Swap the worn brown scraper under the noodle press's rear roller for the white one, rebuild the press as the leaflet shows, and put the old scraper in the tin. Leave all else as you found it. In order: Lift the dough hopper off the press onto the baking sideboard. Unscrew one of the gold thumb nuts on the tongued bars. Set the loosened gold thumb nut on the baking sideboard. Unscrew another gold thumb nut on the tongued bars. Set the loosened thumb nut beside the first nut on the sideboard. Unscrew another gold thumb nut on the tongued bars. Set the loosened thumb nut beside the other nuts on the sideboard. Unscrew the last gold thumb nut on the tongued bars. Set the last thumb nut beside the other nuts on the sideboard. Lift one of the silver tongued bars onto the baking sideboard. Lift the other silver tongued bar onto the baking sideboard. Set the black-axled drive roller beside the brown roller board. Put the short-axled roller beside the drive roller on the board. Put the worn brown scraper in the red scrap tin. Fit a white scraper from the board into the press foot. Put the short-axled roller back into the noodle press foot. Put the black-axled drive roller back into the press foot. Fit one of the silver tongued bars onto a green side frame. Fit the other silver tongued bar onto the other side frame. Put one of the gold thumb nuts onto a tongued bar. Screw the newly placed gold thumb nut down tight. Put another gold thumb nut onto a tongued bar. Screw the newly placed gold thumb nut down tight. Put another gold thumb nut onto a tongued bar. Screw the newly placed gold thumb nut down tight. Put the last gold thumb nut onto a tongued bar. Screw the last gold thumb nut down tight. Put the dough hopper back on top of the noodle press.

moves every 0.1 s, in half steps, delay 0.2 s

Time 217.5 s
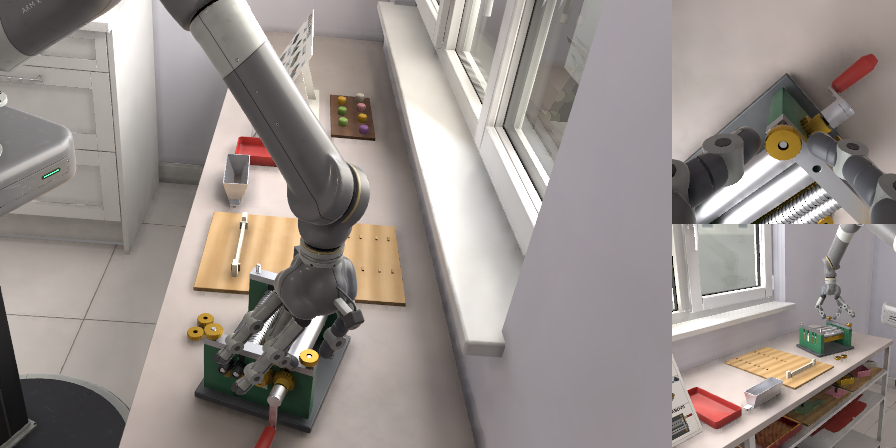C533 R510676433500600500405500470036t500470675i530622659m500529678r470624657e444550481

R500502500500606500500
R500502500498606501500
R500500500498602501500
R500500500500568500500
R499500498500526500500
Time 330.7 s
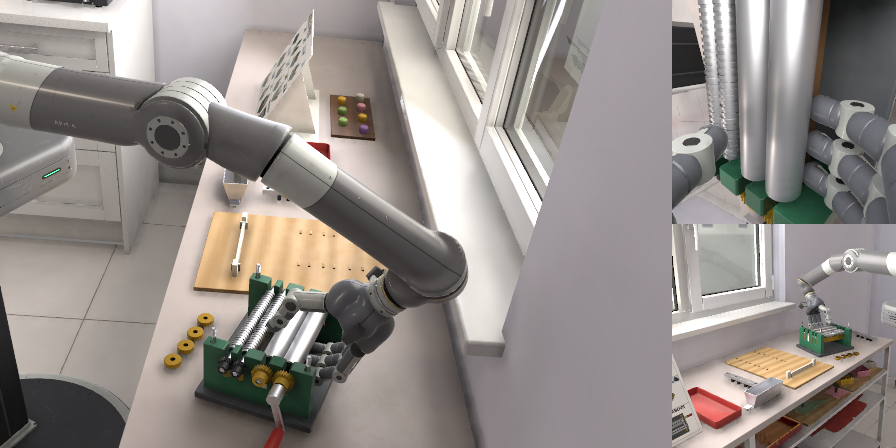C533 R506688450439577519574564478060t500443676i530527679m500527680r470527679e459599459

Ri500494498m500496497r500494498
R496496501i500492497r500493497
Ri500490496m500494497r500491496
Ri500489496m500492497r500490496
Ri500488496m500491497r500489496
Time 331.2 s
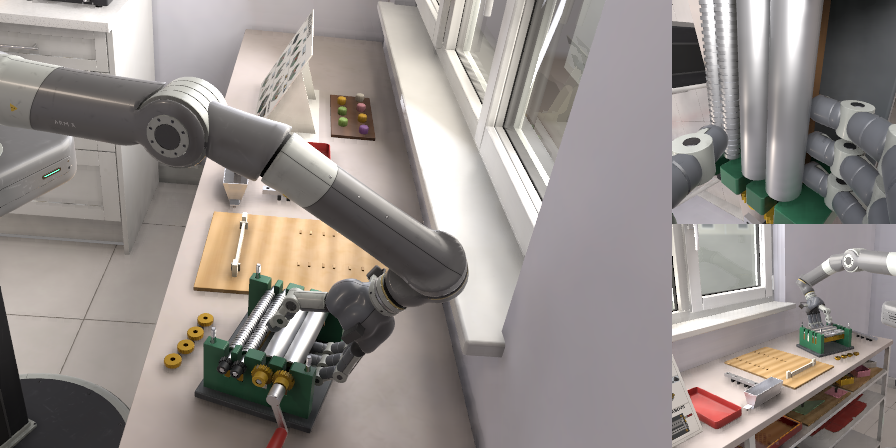C533 R506688449439577519574564478060t500443676i530526678m500526678r470526678e459599459

hold
hold
hold
hold
R495494504
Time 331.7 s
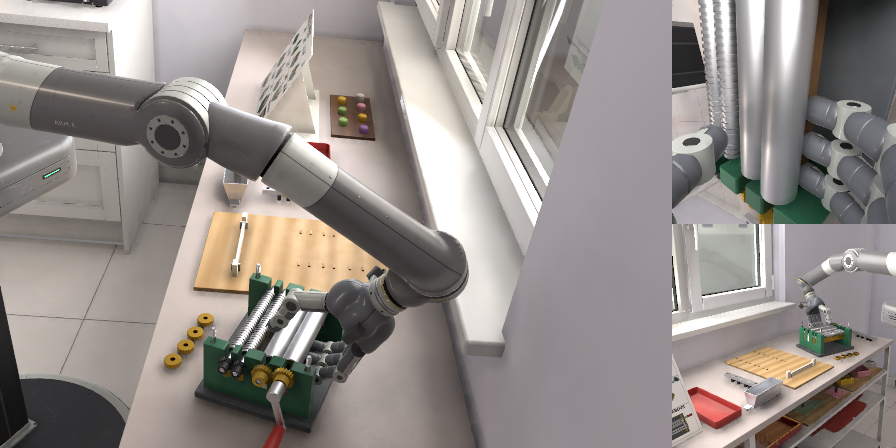C533 R506688449439577519574564478056t500443676i530523677m500523676r470522676e459599459

R495492504
R497490503
R496490501
R496490501
R496490501
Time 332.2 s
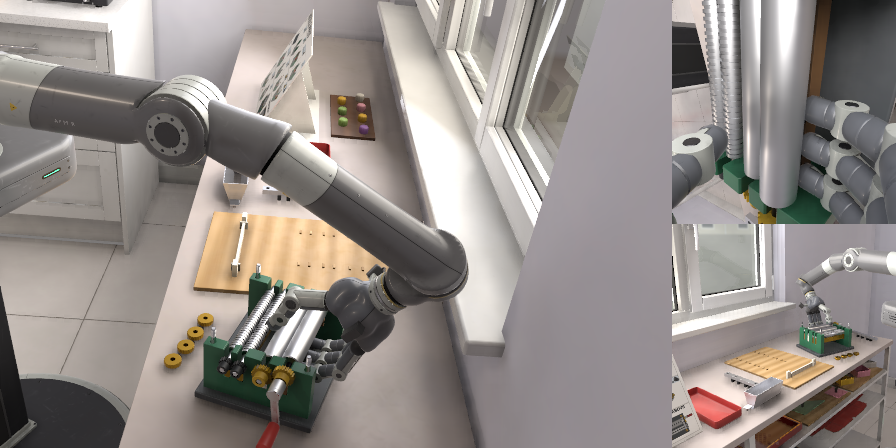C533 R506687450439577519574564478055t500443676i530521676m500521676r470521676e459598459

R496488501
R496490501
R497492503
Ri500506503m500505503r500505503
Ri500512504m500507504r500507504
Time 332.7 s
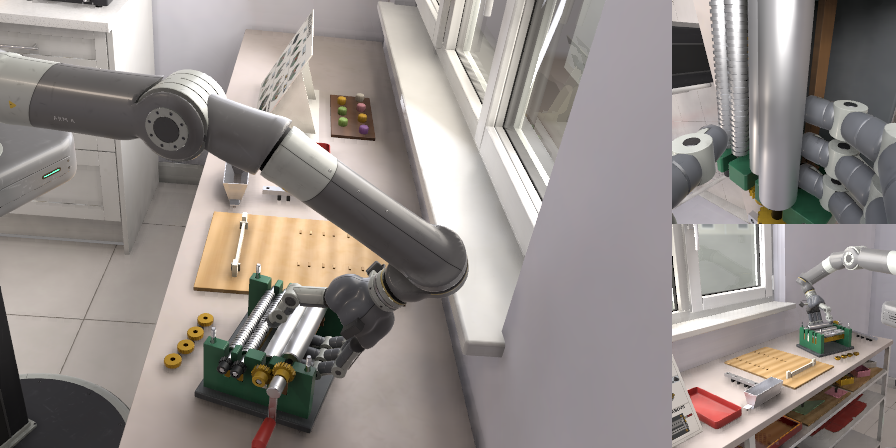C533 R506686450439577519574564478053t500443676i530518676m500520676r470521676e459596459

Ri500516504m500509504r500508504
Ri500505501m500503501r500505501
Ri500498500m500498499r500498499
Ri500489498m500490497r500492497
Ri500486496m500487496r500488496
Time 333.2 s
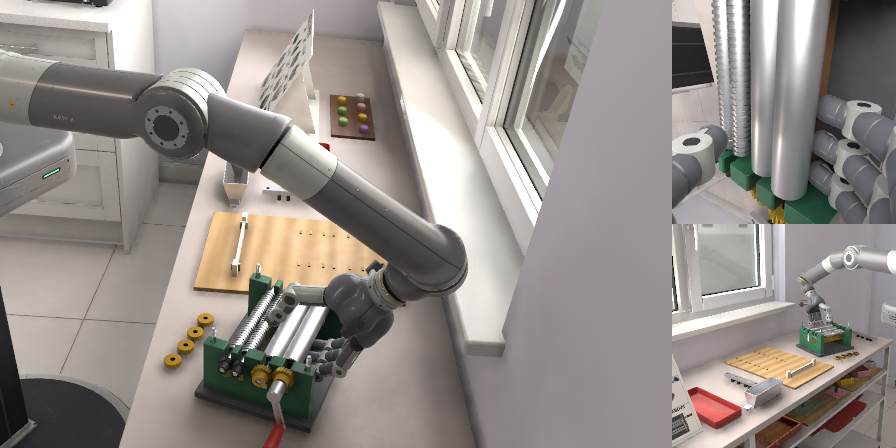C533 R506686450439577519574564478065t500443676i530532680m500531680r470531680e459596459

Rm500484496r500485496
R496496501m500483495r500483495
Rm500484495r500484495
hold
Rm500509502r500510503
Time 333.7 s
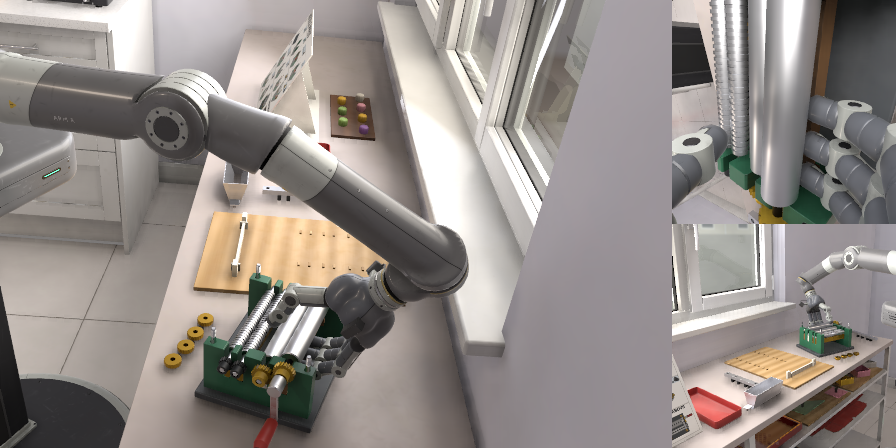C533 R506686450439577519574564478052t500443676i530521677m500519677r470518676e459596459

Rt500512500m500516504r500517505
Rt500524500m500517505r500517505
Rt500524500m500506501r500506501
Rm500497499r500498499
Rm500494498r500495498
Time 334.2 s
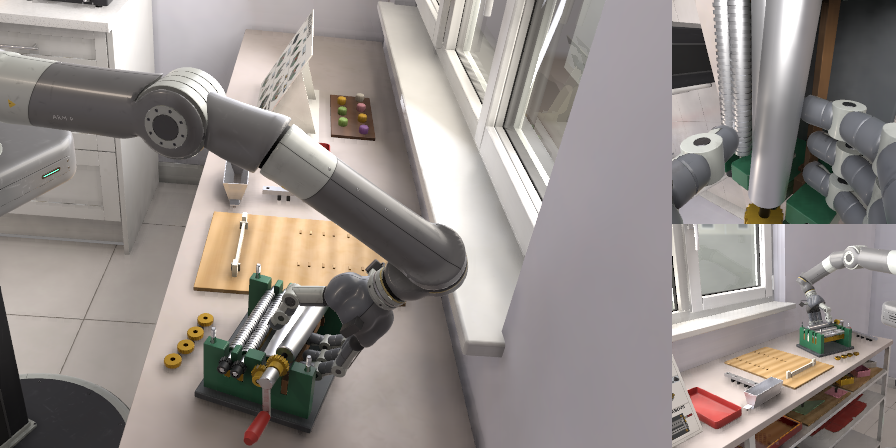C533 R506685450439577519574564478048t500460677i530519676m500531680r470530680e459596459

Rt500505500m500495499
Rt500508498
Rt500510498
Rt500512497r500499500
Rt500512497
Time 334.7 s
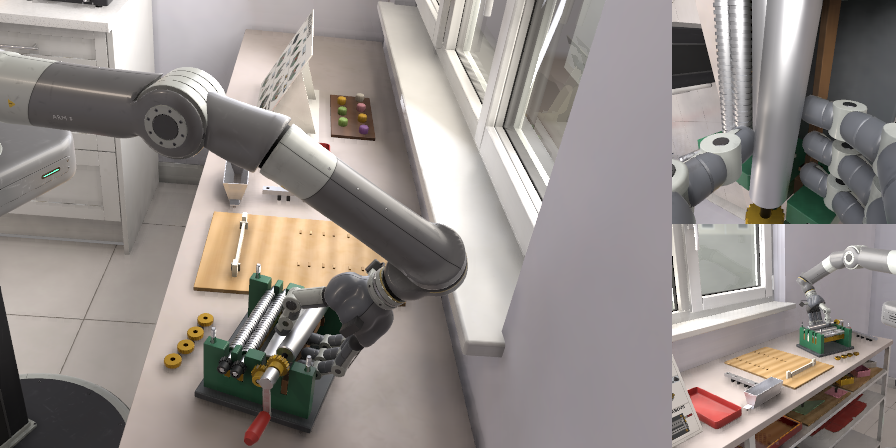C533 R505685450439577519574564478034t500468676i530521677m500525678r470525678e459596459

Rt500511496
Rt500506498
Rt500492501m500498499r500497499
Rt500486503m500496498r500495499
Rt500481503m500495497r500492498
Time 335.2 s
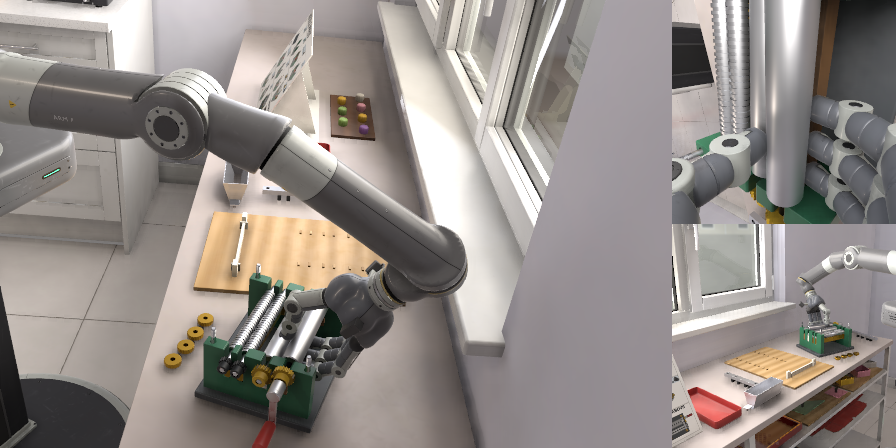C533 R506686450439577519574564478030t500473675i530525678m500526679r470527679e459596459

Rt500507499i500497500m500495499r500495499
Rt500520495i500494499m500492498r500492498
Rt500529491i500491497m500489497r500489496
Rt500520493
Ri500489496m500488496r500488496
